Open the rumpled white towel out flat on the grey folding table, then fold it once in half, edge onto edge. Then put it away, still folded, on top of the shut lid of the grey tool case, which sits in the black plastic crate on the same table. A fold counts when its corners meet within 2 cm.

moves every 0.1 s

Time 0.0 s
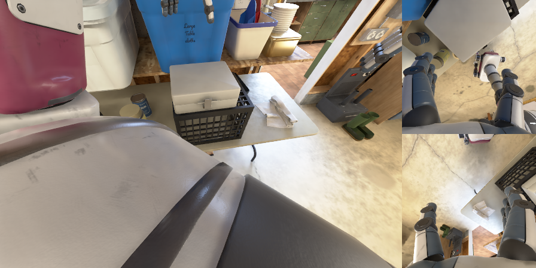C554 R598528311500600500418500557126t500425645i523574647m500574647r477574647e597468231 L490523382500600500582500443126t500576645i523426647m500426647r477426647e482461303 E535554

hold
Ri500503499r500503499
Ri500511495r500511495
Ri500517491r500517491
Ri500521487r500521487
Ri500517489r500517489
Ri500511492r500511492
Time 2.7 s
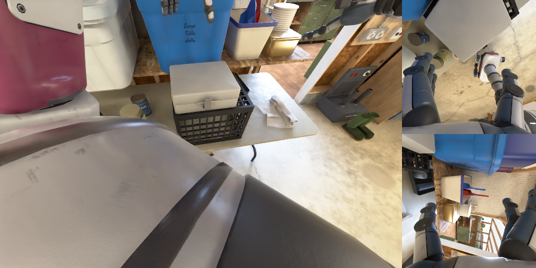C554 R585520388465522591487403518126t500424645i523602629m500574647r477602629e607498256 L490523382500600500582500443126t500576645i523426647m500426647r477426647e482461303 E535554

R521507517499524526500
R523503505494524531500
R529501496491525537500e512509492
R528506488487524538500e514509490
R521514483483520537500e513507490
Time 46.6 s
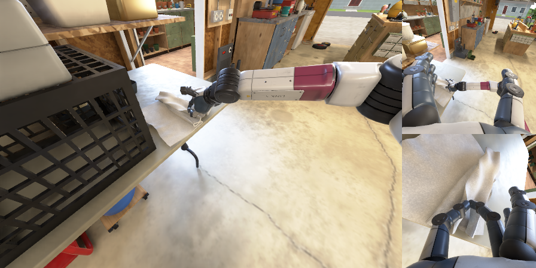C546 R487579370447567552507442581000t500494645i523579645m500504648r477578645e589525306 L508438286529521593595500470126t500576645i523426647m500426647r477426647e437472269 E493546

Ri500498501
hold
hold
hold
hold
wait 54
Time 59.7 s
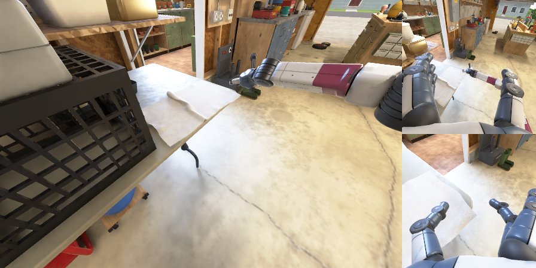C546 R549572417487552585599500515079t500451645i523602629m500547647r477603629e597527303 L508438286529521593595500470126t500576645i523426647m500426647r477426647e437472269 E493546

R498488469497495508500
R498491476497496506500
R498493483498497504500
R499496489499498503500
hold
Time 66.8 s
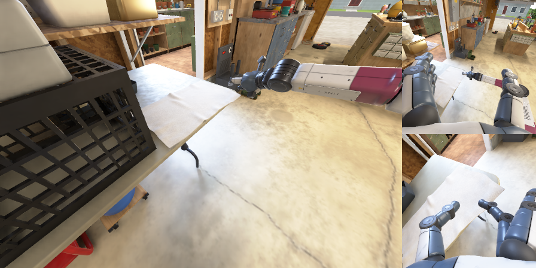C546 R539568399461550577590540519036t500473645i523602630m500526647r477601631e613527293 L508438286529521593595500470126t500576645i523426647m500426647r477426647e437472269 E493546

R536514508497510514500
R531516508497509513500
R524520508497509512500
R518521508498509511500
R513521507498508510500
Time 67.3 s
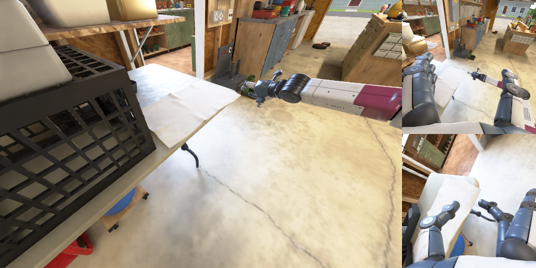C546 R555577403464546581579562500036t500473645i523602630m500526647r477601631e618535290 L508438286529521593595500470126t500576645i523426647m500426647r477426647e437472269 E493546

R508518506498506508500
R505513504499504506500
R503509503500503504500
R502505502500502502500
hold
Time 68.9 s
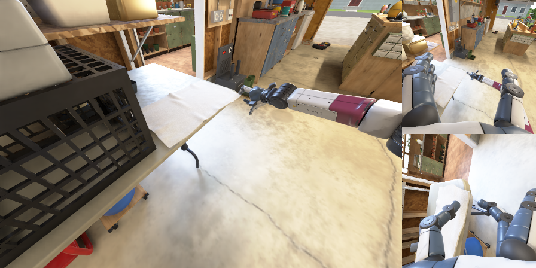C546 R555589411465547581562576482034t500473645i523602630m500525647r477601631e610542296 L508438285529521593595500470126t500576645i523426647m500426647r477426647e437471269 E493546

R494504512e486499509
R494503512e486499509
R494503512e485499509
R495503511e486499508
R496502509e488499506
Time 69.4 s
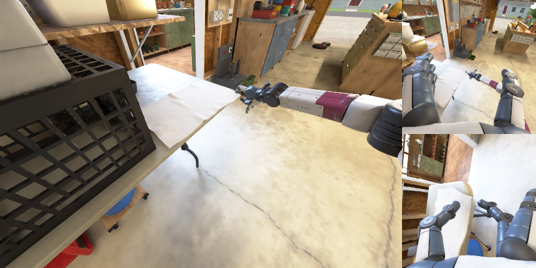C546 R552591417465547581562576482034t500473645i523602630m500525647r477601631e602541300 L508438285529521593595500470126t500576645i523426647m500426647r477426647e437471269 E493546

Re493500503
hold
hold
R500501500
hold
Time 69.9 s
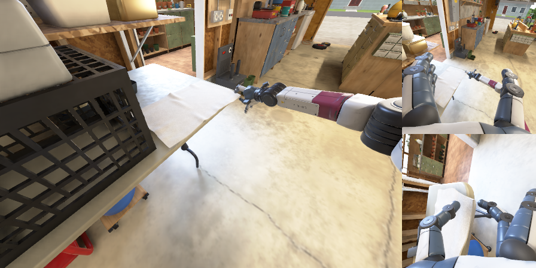C546 R551592419465547581562576482034t500473645i523602630m500525647r477601631e600542301 L508438286529521593595500470126t500576645i523426647m500426647r477426647e437472269 E493546

hold
Rt500505500m500494500
hold
Rt500505500m500494500
Rt500505500m500494500
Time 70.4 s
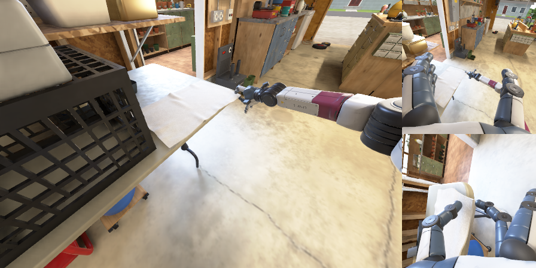C546 R551592419465547581562576482023t500478645i523602630m500519647r477601631e600542301 L508438286529521593595500470126t500576645i523426647m500426647r477426647e437472269 E493546

Rt500505500m500494500
Rt500505500m500494500
Rt500505500m500494500
Rt500505500m500494500
Rt500505500m500494500
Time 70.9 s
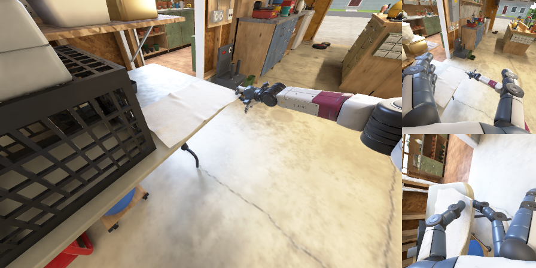C546 R551592419465547581562576482008t500485645i523602630m500510647r477601631e600542301 L508438286529521593595500470126t500576645i523426647m500426647r477426647e437472269 E493546

Rt500505500m500494500
Rt500505500m500494500
Rt500505500m500494500
Rt500506499m500493499
Rt500505499
Rt500513495i500499501m500482491r500500499
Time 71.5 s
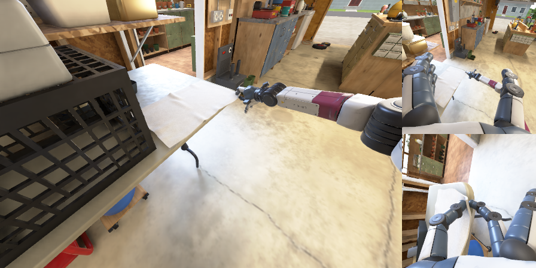C546 R551592419465547581562576482000t500488646i523602630m500506648r477601631e600542301 L508438286529521593595500470126t500576645i523426647m500426647r477426647e437472269 E493546

Rt500523488i500496503m500468479r500497502
Rt500530482i500493506m500459468r500494505
Ri500493505m500460469r500494505
Rt500529483i500494505m500460470r500495503
Ri500493505m500461471r500496502
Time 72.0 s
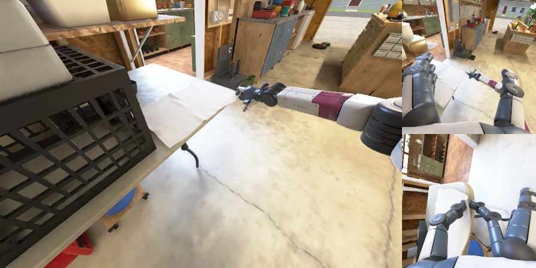C546 R551592419465547581562576482000t500489645i523594636m500504647r477591639e600542301 L508438286529521593595500470126t500576645i523426647m500426647r477426647e437472269 E493546

Ri500493504r500497502
Rr500493504
Ri500495503
R499496500501499499500i500493504r500495503
R498487499501498497500i500493504r500496502
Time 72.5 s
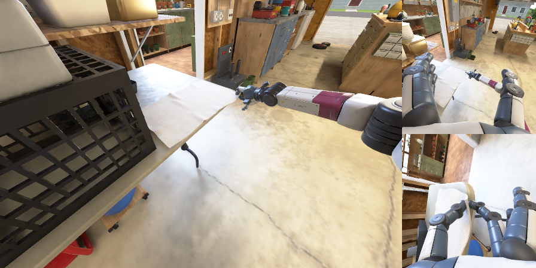C546 R550591419464547581563576484000t500489645i523584642m500504647r477584643e601541301 L508438286529521593595500470126t500576645i523426647m500426647r477426647e437472269 E493546

R496476498502496495500r500496502
R494467496503494493500i500497501r500497501
R491462494504493491500i500498501r500498501
R489458492504492490500i500498501r500498501
R486457489504492489500i500498501r500497501
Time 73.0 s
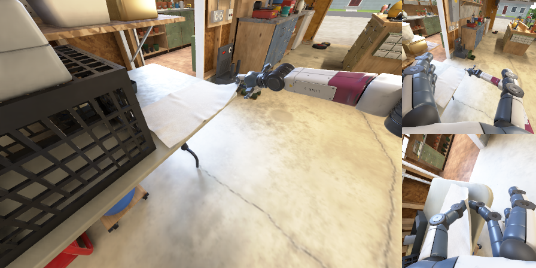C546 R546571416462547580575566496000t500489645i523579645m500504647r477580645e604531300 L508438286529521593595500470126t500576645i523426647m500426647r477426647e437472269 E493546

R483457486504492489500r500498501
R482460483504491490500
R480462481504491490500
R478464478504492490500r500499500
R475466475504492490500
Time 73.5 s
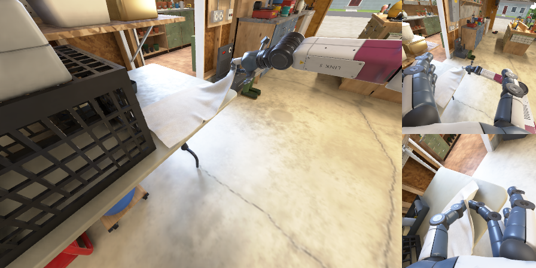C546 R536551405460549578586550513000t500489645i523578645m500503647r477578645e607518297 L508438286529521593595500470126t500576645i523426647m500426647r477426647e437472269 E493546

R474470474503492490500
R473473473503492490500
R471476471504492490500
R470479469504491490500
R470483467504491490500e495487499
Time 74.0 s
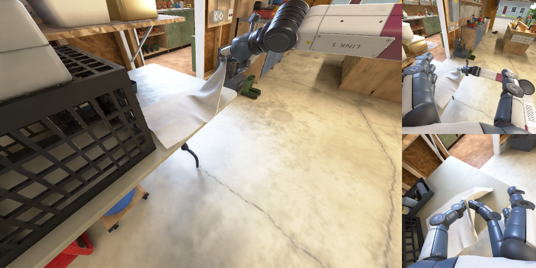C546 R521538390458550575590532529000t500490645i523578645m500503647r477577645e606508294 L508438286529521593595500470126t500576645i523426647m500426647r477426647e437472269 E493546

R470487467504492490500
R470490467504492490500
R470492468504491491500
R473496470506489491500e496499502
R477500473507487491500e500507503
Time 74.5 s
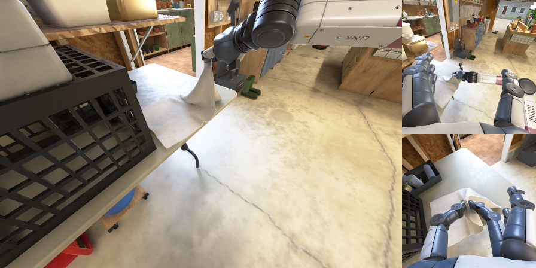C546 R506533372454551573588512547000t500490645i523578645m500503647r477577645e603503294 L508438286529521593595500470126t500576645i523426647m500426647r477426647e437471269 E493546

R479503475508486491500
R479504475509486491500
R478504474509486491500
R479507475509486492500
R480510477509486492500
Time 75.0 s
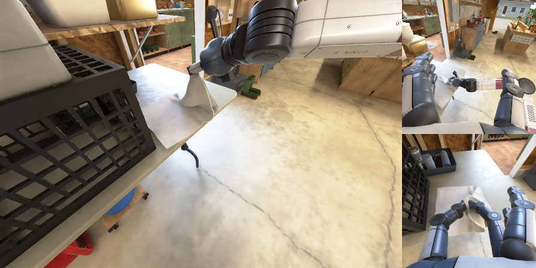C546 R494536359444547568573489567000t500490645i523578645m500503647r477577645e603503294 L508438286529521593595500470126t500576645i523426647m500426647r477426647e437471269 E493546

R481512477508486491500
R482513477508485491500
R483515478509485491500t500527484
R484517479509486491500
R484518480509486492500
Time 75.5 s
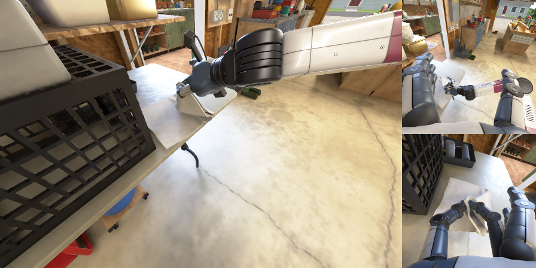C546 R485544347435546560550466580000t500490645i523578645m500503647r477577645e600503296 L508438286529521593595500470126t500576645i523426647m500426647r477426647e437471269 E493546

R485519481508486492500
R486520482508486491500
R487522483509486491500
R488524484509486491500e494507506
R490525485509486491500
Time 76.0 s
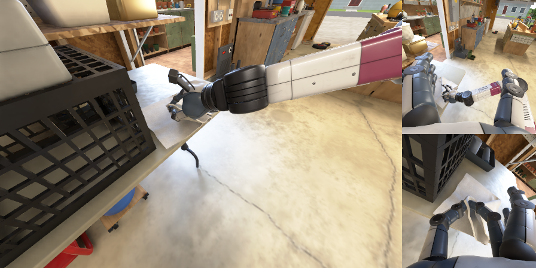C546 R478556337428548550522447582000t500490645i523578645m500503647r477577645e596505299 L508438286529521593595500470126t500576645i523426647m500426647r477426647e437472269 E493546

R491525487509486491500
R492526488508486492500
R493526491508487492500
R495525493508487492500
R496525493508487492500
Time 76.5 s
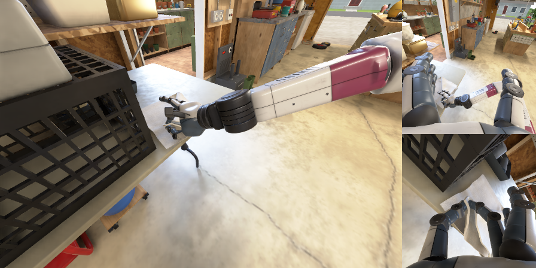C546 R474569332425552540493433574000t500490645i523578645m500503647r477577645e591508302 L508438286529521593595500470126t500576645i523426647m500426647r477426647e437472269 E493546

R497525493508488492500
R498525494507489493500
R498522496506490493500
R498519497506491494500
R498514497505493496500
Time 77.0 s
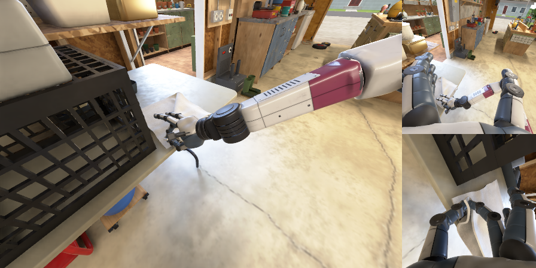C546 R473581329424556533472427562000t500490645i523578645m500503647r477577645e586509304 L508438286529521593595500470126t500576645i523426647m500426647r477426647e437472269 E493546

R500511498503495497500
R500507499
R499502500501499499500
R500500500
hold
hold
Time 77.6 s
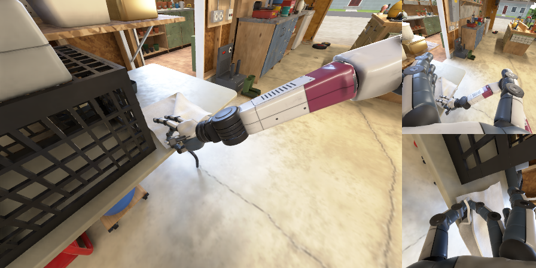C546 R473584329424557531468426559000t500490645i523578645m500503647r477577645e585510304 L508438286529521593595500470126t500576645i523426647m500426647r477426647e437472269 E493546

R495502501
R492503502
R493505502
R497506502
R499505501
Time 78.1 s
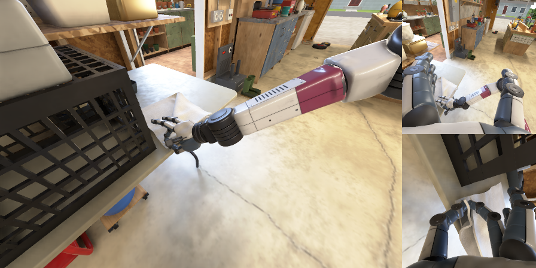C546 R470585329424558531468426559000t500490645i523578645m500503647r477577645e582512306 L508438286529521593595500470126t500576645i523426647m500426647r477426647e437472269 E493546

R499502500
hold
hold
R500499500m500463472r500501500
R500498500t500517490i500506497m500474482r500507497
R500497500t500499497i500514492m500499495r500514492
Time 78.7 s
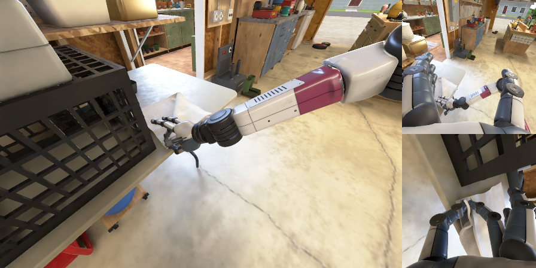C546 R470586330424557531468426559000t500490645i523579645m500503647r477579645e582512306 L508438286529521593595500470126t500576645i523426647m500426647r477426647e437472269 E493546

R502497499t500487500i500523485m500518500r500517490e503500499
R505497495t500484500m500521500r500516489e508500498
R509497492t500484501i500512491m500521501r500513490e511499497
R513495490t500492501m500509501
R514495490t500497500i500502498m500502500r500505496
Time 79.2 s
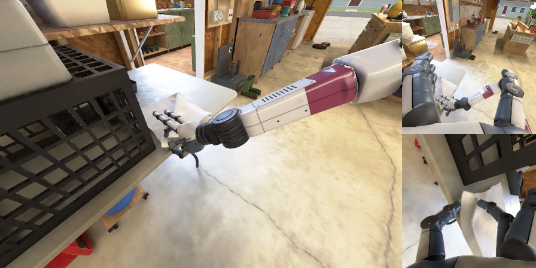C546 R474583326424557532468426559033t500475645i523602630m500525646r477600631e587511304 L508438286529521593595500470126t500576645i523426647m500426647r477426647e437471269 E493546

R514494491499501500500m500498500
R513493494498502500500t500501500
R513490499496505500500
R513488502494509500500
R514485505493511501500
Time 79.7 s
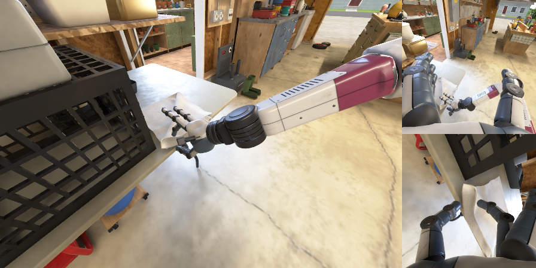C546 R481579324427559534473429565031t500475645i523602629m500523646r477603629e593505300 L508438286529521593595500470126t500576645i523426647m500426647r477426647e437471269 E493546

R516483508492513501500
R518481510491515501500
R518480511491515501500e508482487
R517481513491515501500e510487489
R517483516490515501500e509492492
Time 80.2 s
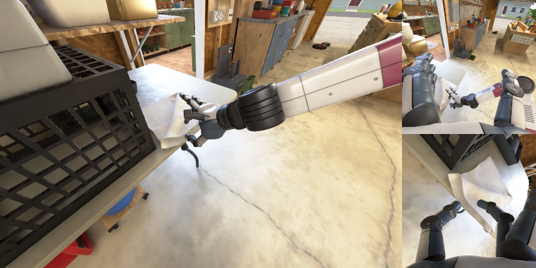C546 R490569330435563543494440580031t500475645i523603629m500523646r477603629e598496294 L508438286529521593595500470126t500576645i523426647m500426647r477426647e437472269 E493546

R516486519491516501500e510498495
R515488521492516502500e511508498
R514491524492516503500e512517502
R513493527492516503500e510519504
R513495529492516504500e505518505
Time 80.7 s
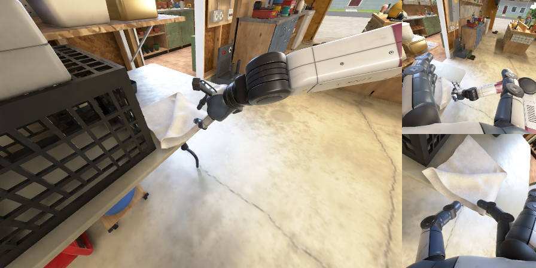C546 R498563342446569549521455587031t500475645i523603629m500523646r477603629e603501293 L508438286529521593595500470126t500576645i523426647m500426647r477426647e437471269 E493546

R512496530493516504500e500512505
R512497531493516504500
R511498532493516503500
R510497530494515503500
R509497526495513503500
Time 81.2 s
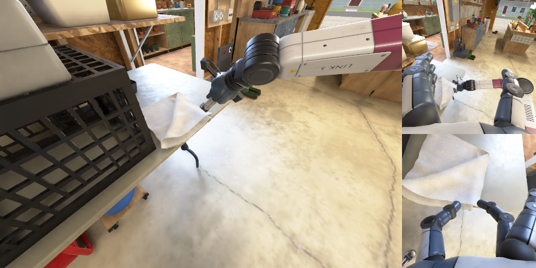C546 R504562359456572553548469582031t500475645i523603629m500523646r477603629e601504296 L508438286529521593595500470126t500576645i523426647m500426647r477426647e437471269 E493546

R508498522496511503500
R506499518496509502500
R504499513498507501500
R503499508499505501500
R502499504
